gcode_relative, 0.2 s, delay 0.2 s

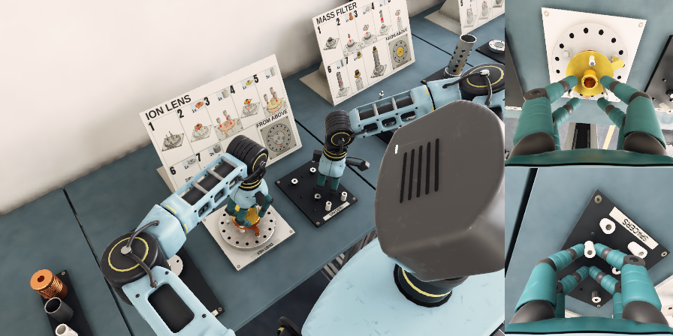R 431 -255 29, 0 0 -100, -57 82 0, 8, tips 18 -11 130, 19 13 131, -19 6 128, -19 -6 128. L 449 1 93, 1 1 -100, 9 -100 -1, 30, tips 19 23 131, 19 -23 131, -19 -21 130, -19 21 130. Base. Camera 11 264 892, 54 -34 -77, -57 -82 -4

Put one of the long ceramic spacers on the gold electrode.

T1 G91 G1 X10.8 Y33.8 Z25.7 A0.1 B-0.1 C-1.7 S0.0
T2 G91 G1 X2.5 Y38.9 Z12.0 A0.0 B-0.1 C4.4 S30.2
